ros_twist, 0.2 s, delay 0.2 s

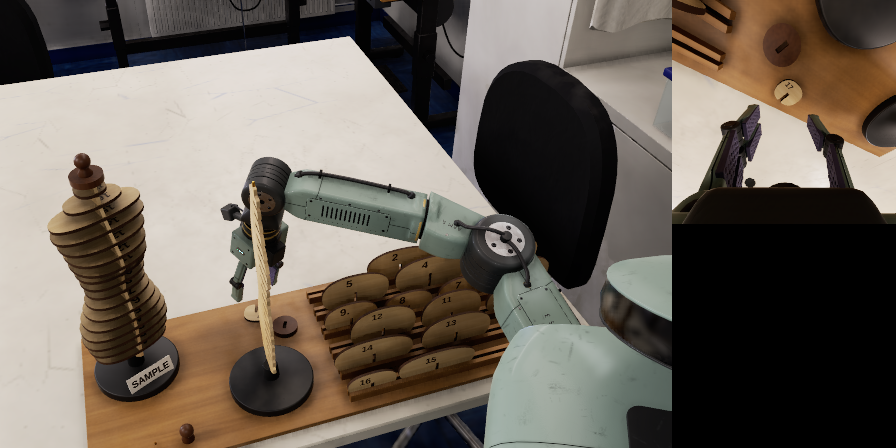R 538 605 79, 11 21 -97, -88 47 0, 60. Base. Camera -325 239 950, 76 19 -62, 24 -97 0

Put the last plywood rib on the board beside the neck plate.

twist: {linear: {x: 0.104, y: -0.020, z: 0.100}, angular: {x: 0.02, y: 0.05, z: -0.16}}
gripper: {position: 0.060}
cmd_vel: {linear: {x: 0.000, y: 0.000}, angular: {z: 0.00}}
